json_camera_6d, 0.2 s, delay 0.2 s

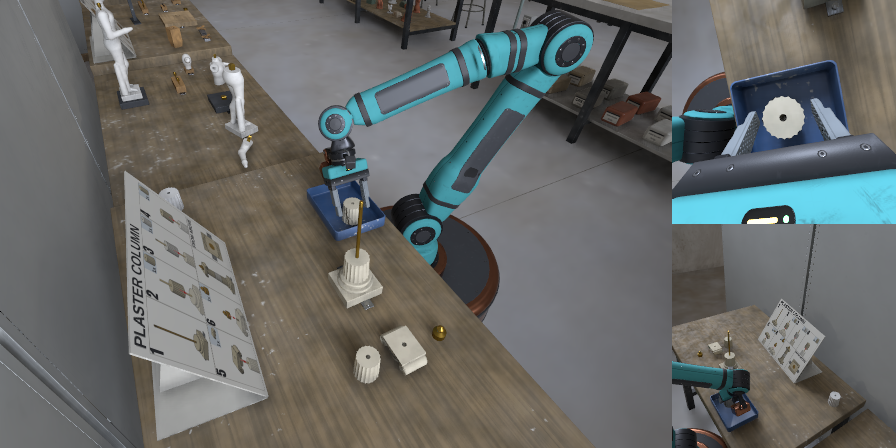R 45 -45 1034, 20 93 30, -89 30 -34, 72. Camera 717, 2 -73 -68
{"arm": {"position": [0.045, -0.045, 1.034], "rotation": [0.408, 0.200, -0.891, -0.891, 0.301, -0.340], "gripper": 0.072}}

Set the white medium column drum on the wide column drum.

{"arm": {"position": [0.045, -0.074, 1.008], "rotation": [0.408, 0.199, -0.891, -0.891, 0.301, -0.341], "gripper": 0.072}}
